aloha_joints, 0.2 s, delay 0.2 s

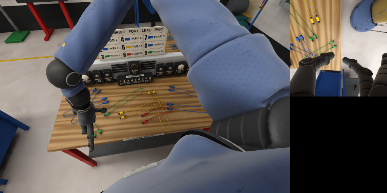R joints 108 13 -118 133 -58 -11 50, 505 49 1135, 11 10 -99, -90 43 -6, 76, tips 0 -24 177, 15 126 155, -15 23 179. Torso joints 942. Base. Head -30 53. Camera 122 -41 1750, 52 -31 -80, -51 -86 0
[1.886, 0.225, -2.064, 2.313, -1.011, -0.187, 0.865, 0.50, 0.000, -0.024, 0.177, 0.015, 0.126, 0.155, -0.015, 0.023, 0.179, 0.942, 0.000, 0.000, 0.000, -0.532, 0.918]

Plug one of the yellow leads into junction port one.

[1.799, 0.406, -2.196, 2.249, -0.886, -0.280, 0.334, 0.50, 0.000, -0.024, 0.177, 0.015, 0.126, 0.155, -0.015, 0.023, 0.178, 0.941, 0.000, 0.000, 0.000, -0.531, 0.918]
